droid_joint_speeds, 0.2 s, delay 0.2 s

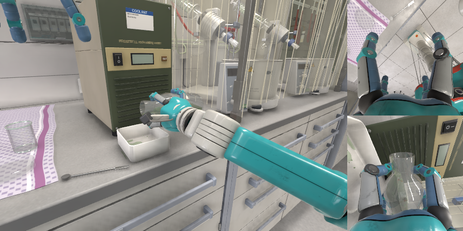R joints 9 24 -20 111 -35 -35 111, 564 -267 112, 100 0 0, 0 -81 58, 82, tips 0 -37 122, 25 0 123, 0 59 123, -67 0 120. L joints 107 26 -71 82 -73 96 -10, 419 -12 273, 0 0 -100, 0 -100 0, 126, tips 0 73 123, 73 0 123, 0 -73 123, -73 0 123. Torso joints 511. Camera 155 -51 246, 79 -51 -33, -54 -84 0

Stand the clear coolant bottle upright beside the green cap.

[0.00, 0.01, -0.01, 0.00, -0.04, 0.01, -0.03, 0.46, 0.000, 0.000, 0.000, 0.000, 0.000, 0.000, 0.000, 0.000, 0.000, 0.000, 0.000, 0.000, 0.00, 0.00, 0.00, 0.00, 0.00, 0.00, 0.00, 0.00, 0.000, 0.000, 0.000, 0.000, 0.000, 0.000, 0.000, 0.000, 0.000, 0.000, 0.000, 0.000, 0.000]
